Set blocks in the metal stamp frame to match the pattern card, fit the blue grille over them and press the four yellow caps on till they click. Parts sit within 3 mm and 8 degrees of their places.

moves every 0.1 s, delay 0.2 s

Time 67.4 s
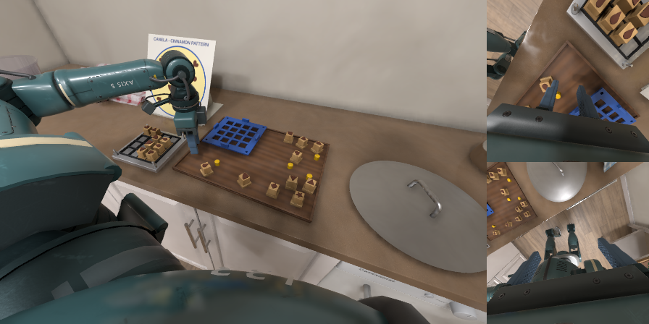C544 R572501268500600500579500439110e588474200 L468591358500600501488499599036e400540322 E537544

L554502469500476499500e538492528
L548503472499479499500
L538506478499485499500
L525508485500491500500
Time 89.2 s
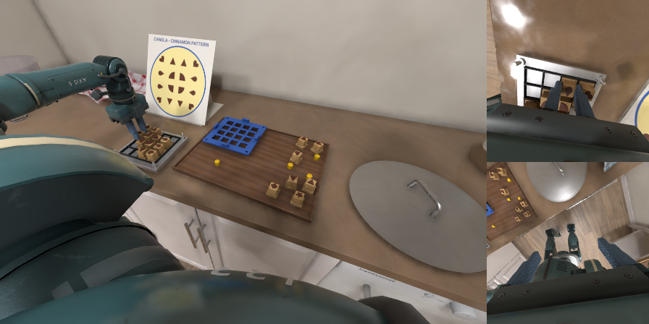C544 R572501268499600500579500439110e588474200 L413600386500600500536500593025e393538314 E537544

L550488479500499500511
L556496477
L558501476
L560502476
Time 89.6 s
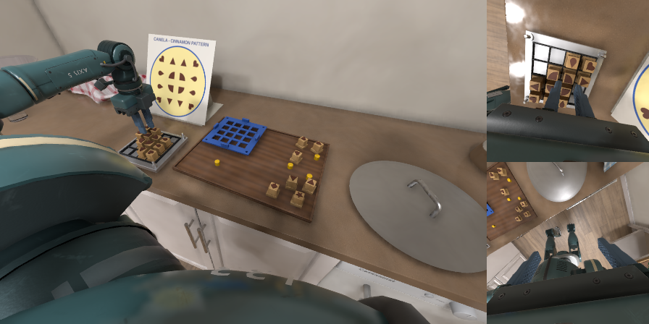C544 R572501268499600500579500439110e588474200 L425591381500600501536499593025e392537313 E537544

L559502476
L559502476
L559501476499499499500
L559501476
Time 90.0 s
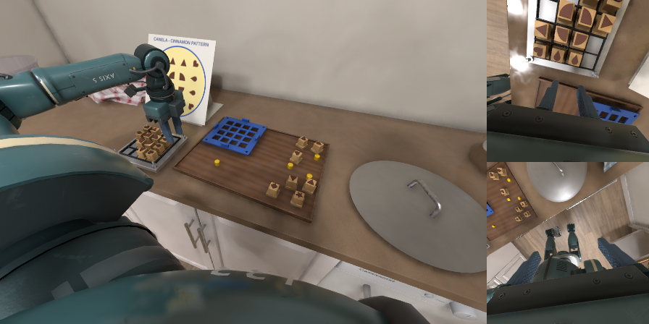C544 R572501268500600500579500439110e588474200 L451591370499600501535499594036e396539318 E537544

L558501477e531506529
L558502477e535506528
L558501477
L558502476
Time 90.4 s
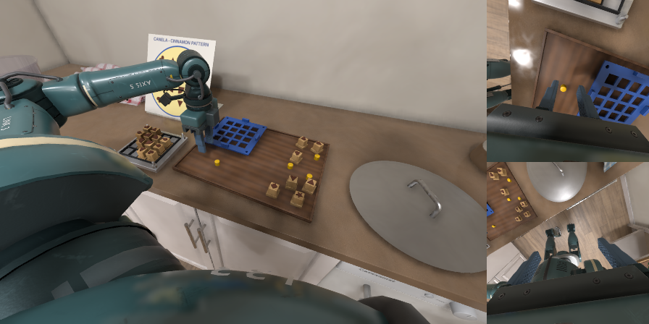C544 R572501268500600500579500439110e588474200 L476592360499600500535500594036e407543329 E537544

L558501476499499500500
L558501476
L558502476
L558502477500500499500
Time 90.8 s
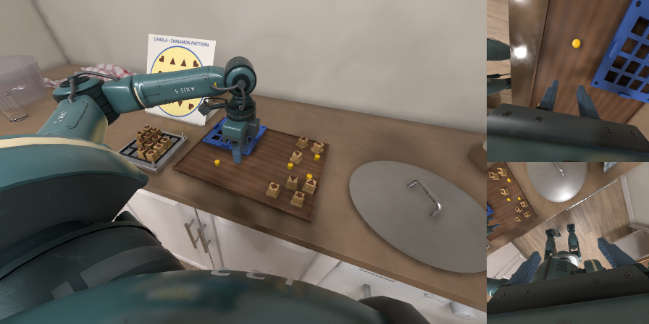C544 R572501268500600500579500439110e588474200 L501592349499600500534500594036e427547341 E537544

L552503479e552503507
L541506484e540501503
L527507489
L514506494
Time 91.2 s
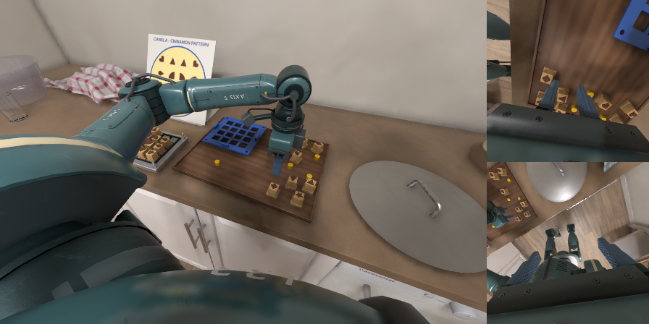C544 R572501268500600500579500439110e588474200 L526593339499600500534500594036e451550346 E537544

L505505498
L501503500
hold
hold
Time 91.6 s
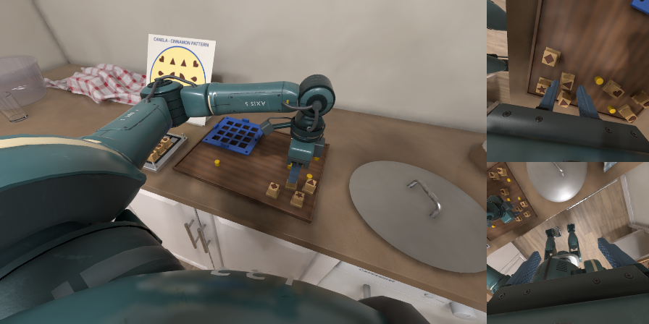C544 R572501268500600500579500439110e588474200 L533596336500600500533500594036e459551346 E537544

L500506499500499500500
L501512499
L501514499500499500500
L501512500
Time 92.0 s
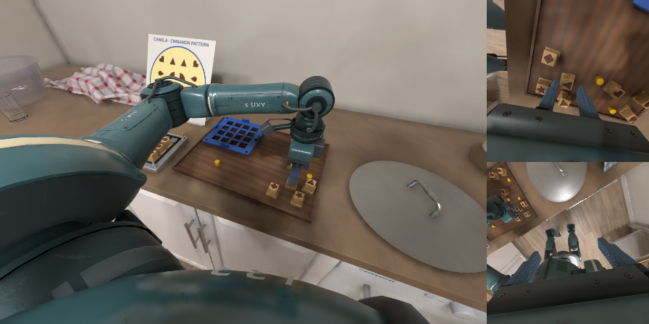C544 R572501268499600500579500439110e588474200 L533597336500600500533500594036e459551346 E537544

L500509500
L500505500500500500477
hold
hold
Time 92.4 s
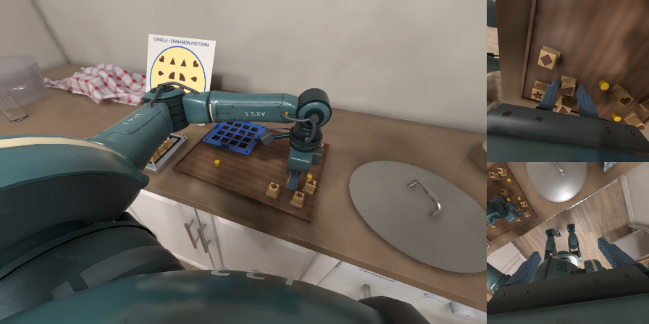C544 R572501268499600500579500439110e588474200 L534602336500600500532500595036e459554346 E537544

hold
hold
hold
L500497500
